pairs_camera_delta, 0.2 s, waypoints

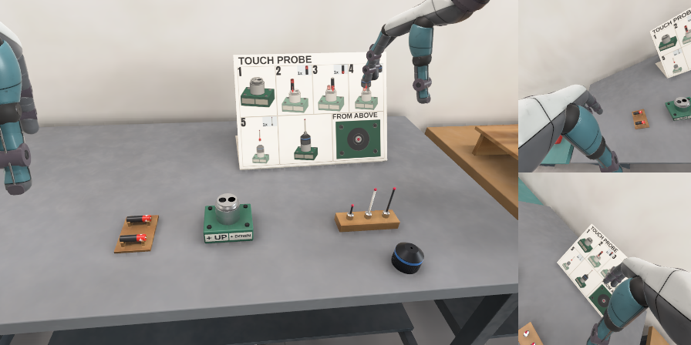R 272 -180 629, -1 81 58, -46 -52 72, 115, tips 21 -11 152, 33 123 155, 9 126 154. L -264 -33 352, -4 82 58, 44 53 -72, 78, tips 22 11 152, 22 -119 155, 9 -55 93. Camera 1343, 1 -81 -58

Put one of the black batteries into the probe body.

R: position x=-6 y=+26 z=-2 rotation rx=+0.0 ry=+0.0 rz=+0.0 grip=-18 thumb thumb_x=+0 thumb_y=+11 thumb_z=+1 index index_x=+1 index_y=-10 index_z=+0 middle middle_x=+0 middle_y=-10 middle_z=+0 | L: position x=+1 y=+18 z=+42 rotation rx=-1.3 ry=-0.5 rz=+6.5 grip=-15 thumb thumb_x=+0 thumb_y=-12 thumb_z=+1 index index_x=+0 index_y=+11 index_z=+0 middle middle_x=+0 middle_y=+0 middle_z=+0
